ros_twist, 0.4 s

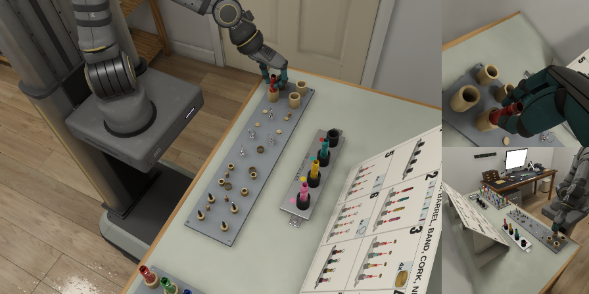R 395 211 923, 0 0 -100, 100 6 0, 9, tips 13 25 104, 21 47 106, 6 46 106. Base. Camera 731 -416 1636, -39 45 -80, 84 53 -12

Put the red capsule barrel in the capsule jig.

twist: {linear: {x: 0.000, y: 0.001, z: 0.075}, angular: {x: 0.00, y: 0.00, z: 0.00}}
gripper: {position: 0.000}
thumb: {thumb_x: 0.004, thumb_y: 0.030, thumb_z: -0.006}
index: {index_x: -0.004, index_y: -0.001, index_z: -0.001}
middle: {middle_x: -0.003, middle_y: -0.017, middle_z: -0.004}
cmd_vel: {linear: {x: 0.000, y: 0.000}, angular: {z: 0.000}}
